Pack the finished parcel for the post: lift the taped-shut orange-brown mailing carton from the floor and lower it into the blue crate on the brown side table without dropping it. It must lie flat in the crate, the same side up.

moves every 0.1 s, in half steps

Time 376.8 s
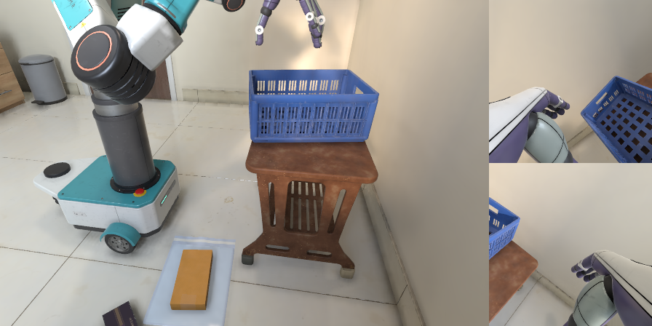C533 R521521401501600501599500484093t515490622i521603619m504605623r487605619l472601598e447527368 L538495527500600500401500515093t515510622i521397619m504395623r487394619l472398598e487508578

hold
R500498500t500498500i500502499
Rt500491498i500510495m500506497r500503499
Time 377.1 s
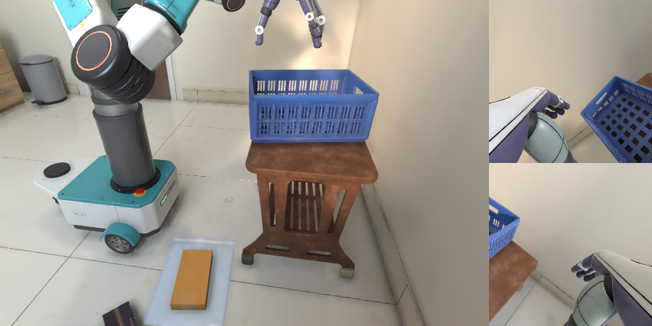C533 R521521401501600501599500484093t515490622i521604619m504605623r487605619l472601598e447527368 L538495527500600500401500515093t515510622i521397619m504395623r487394619l472398598e487508578

Rt499482493i500518489m500515491r500506497l499506496
Rt500479488i500522483m500522485r500519488l499511492
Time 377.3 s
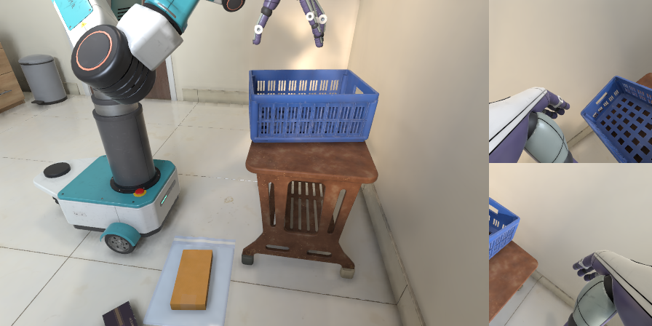C533 R522521401501600501599500484093t515485621i521610616m504609621r487607619l472602598e448527368 L538495527500600500401500515093t515510622i521397619m504395623r487394619l472398598e487508578

Rt501483487i500516486m500520484r500525482l498517485
Rt499491491r500516487l498515485 L498498501
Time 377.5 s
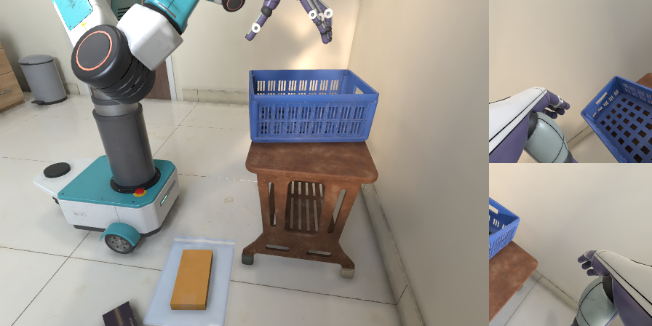C533 R522521401501600501599500484093t515468611i521627603m504627609r487624609l470613590e448527368 L538495527500600500401500515093t515510622i521397619m504395623r487394619l472398598e487508578

Rt500496495i500504496m500506494r500505494
Rt500498497m500502498r500503496l499504494
